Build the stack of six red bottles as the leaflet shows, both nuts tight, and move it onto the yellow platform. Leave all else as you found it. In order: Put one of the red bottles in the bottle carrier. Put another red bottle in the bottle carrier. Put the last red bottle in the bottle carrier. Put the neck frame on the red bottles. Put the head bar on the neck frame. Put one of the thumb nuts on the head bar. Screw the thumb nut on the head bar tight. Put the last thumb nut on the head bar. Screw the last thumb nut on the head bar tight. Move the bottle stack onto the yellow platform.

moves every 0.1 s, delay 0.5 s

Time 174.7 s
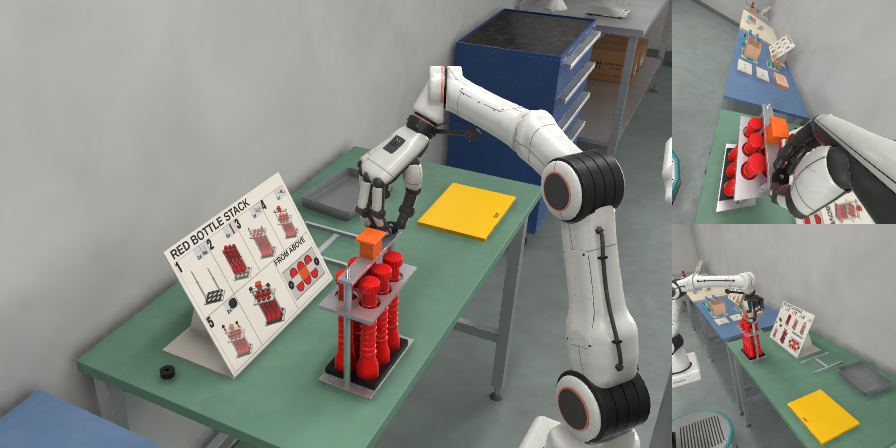C530 R530690582501600498410500457020t522544676i534585678m509587678r486557591l470556581e597633510

R502499499502532500500r500501496l500500497
R502499499502530500500r500501496l500501497
R501499500502528500500
R501499500502527499500r499502498l500501498
R502499499501527499500
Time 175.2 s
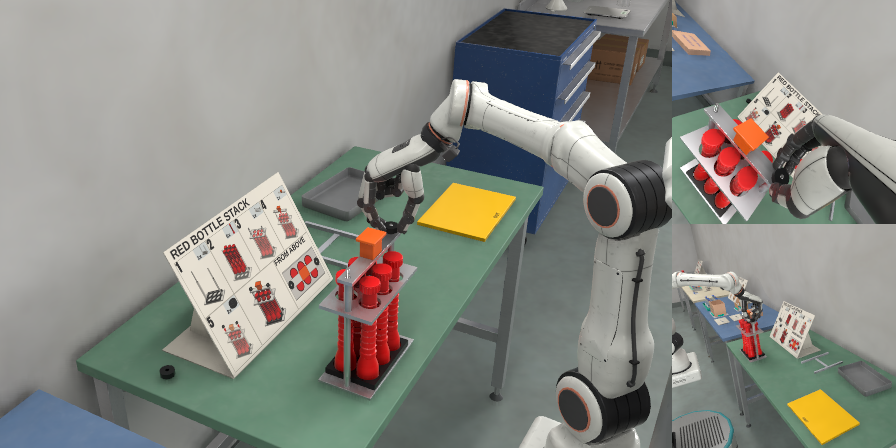C530 R529690582501600498404501529020t521544676i534584677m510587678r486558585l470558576e607627488

R502499499501527499500
R501499499501528499500t504529490r500502499
R501499499501530499500
R501499499501531499500
R501499499501534499500
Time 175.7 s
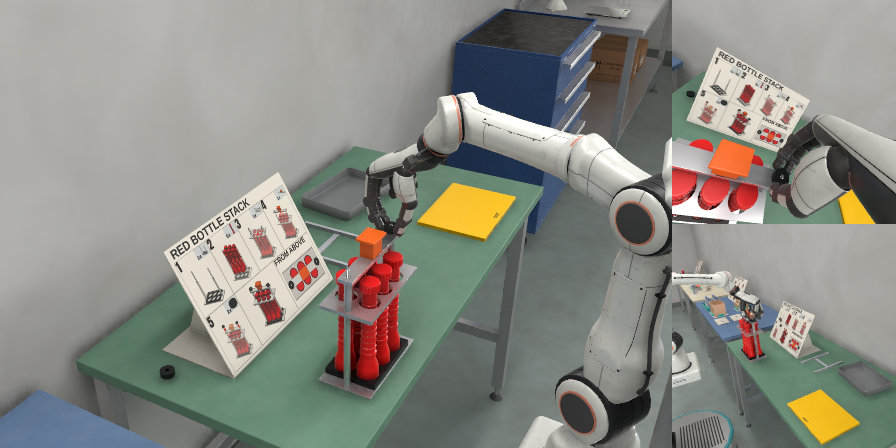C530 R529690582500600499434501575020t521545676i534584678m510588678r486559580l469559573e613627477

R501499499500538498500
R500499499499541498500
R499499500500541499500
R499498500500541498500
R499498500499541498500
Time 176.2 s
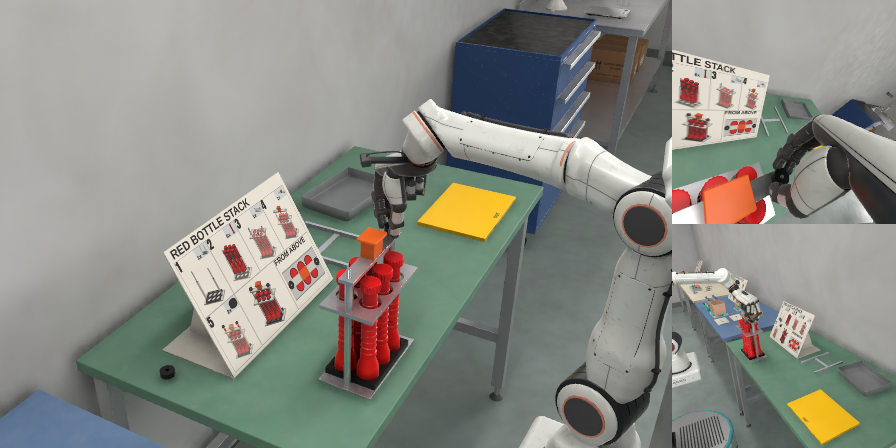C530 R530690582499600500484500599020t522545676i534584678m510588678r486561580l469559572e614627477

R499498500499541499500
R499498499499541499500
R499498499499536499500
R499499499498528499500
R500499499498517499500
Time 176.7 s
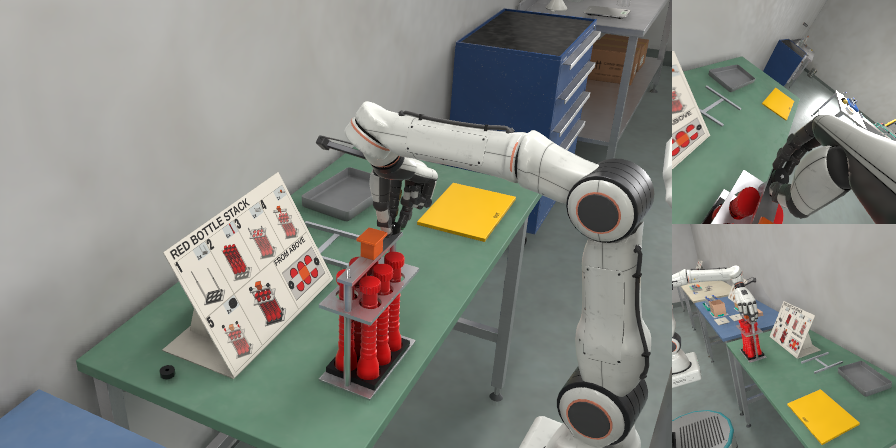C530 R530690582499600501551500586020t522545676i534584677m510588678r486561580l469559572e601628488

R500499499499507500500
hold
hold
R500498498499499500500t502519494i498492497m499489495
R500498498499497500500t500505499i499498499m500497499
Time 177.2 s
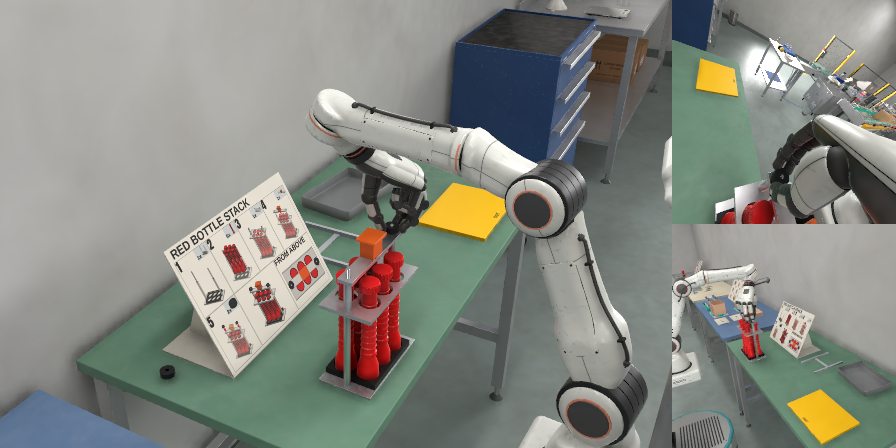C530 R530690582500600501595500531019t522545676i534584678m510588678r486561580l469559572e582634503

R500499497500493500500t500499500i500501500m500501500
R500498497500488500500t500498500i500501500m500501500
R500497498500480500500t499498500i500501500m500502500
R500496499500473501500t499498500i500501500m500502500
R501495498500465501500t499493500i500507500m500506500r500499502l500499502
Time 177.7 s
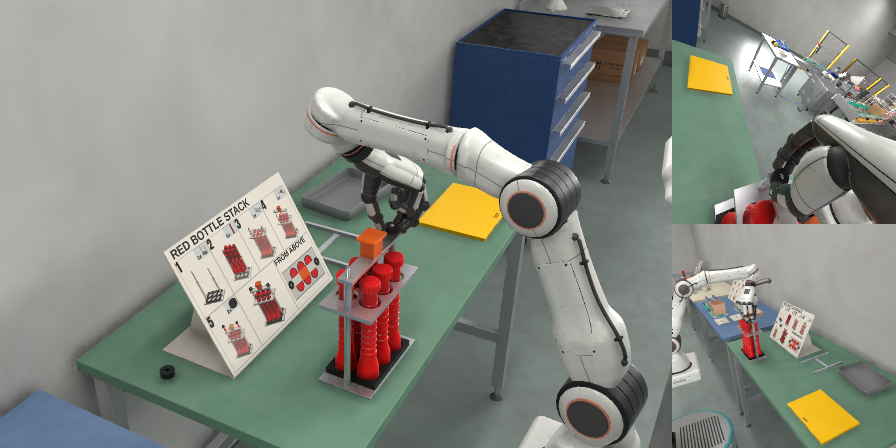C530 R530690583500600500596500529020t523545676i534585678m510588678r486561580l469559572e580635505

R501495498500459501500t499493500i499510499m499508499r500500505l501496504
R501496498501457501500t499495500m499506499r500497508l501497507
R501497499501457501500i499503500m499502500r500498504l500499504
R501498499501457502500r500496506l500500503
R501499500501458502500r500499507l500500502
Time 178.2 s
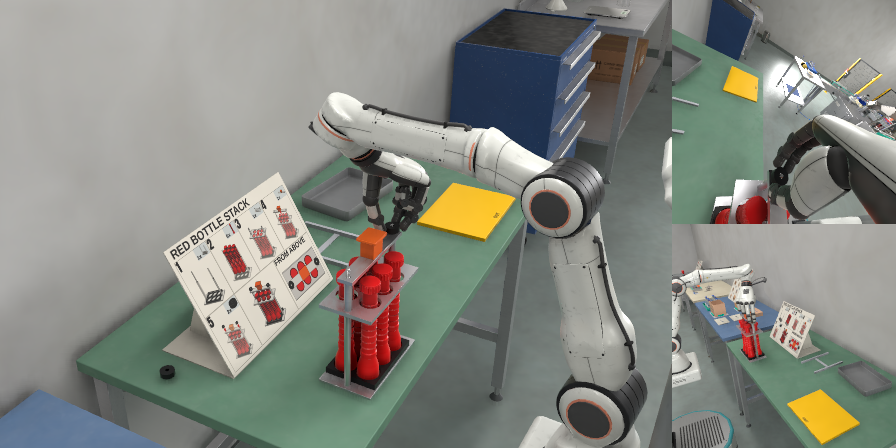C530 R530690582501600499580500560027t523542676i535589678m510591678r486561580l469559572e587632499

R502498500501461502500
R502498500501463502500r500500503l501500502
R502499499501467502500r500500501l501500502
R501499500501470502500l500500502
R501499500501471502500l500500503
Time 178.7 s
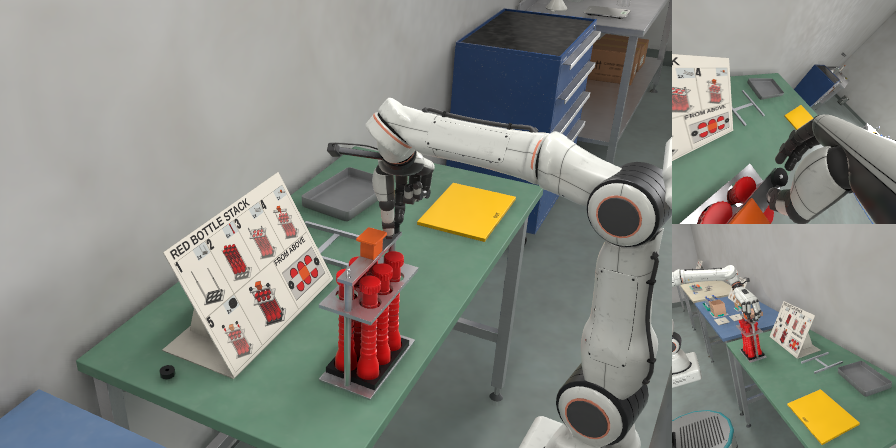C530 R529689582502600498519501598041t522536676i534598678m509598678r486558587l469556578e607627484

R501499500500472502500
R501499500500472501500
R501499501500472501500
R501499501500471501500
R501499500499470501500
